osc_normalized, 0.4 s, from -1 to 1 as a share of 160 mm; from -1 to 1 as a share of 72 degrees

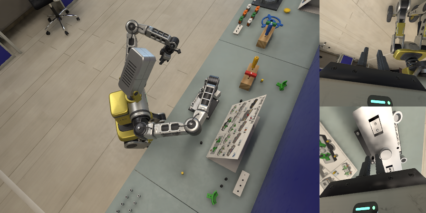R 513 -83 121, 0 0 -100, -57 82 0, 15. L 273 319 144, -51 13 -85, -25 -97 0, 26. Base. Camera 196 -696 1316, -1 48 -88, 97 -22 -13

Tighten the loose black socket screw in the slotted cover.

[0.000, 0.000, 0.000, 0.000, 0.000, 0.007, 1.00, 0.000, 0.000, 0.000, 0.000, 0.000, 0.000, 0.53, 0.000, 0.000, 0.000]
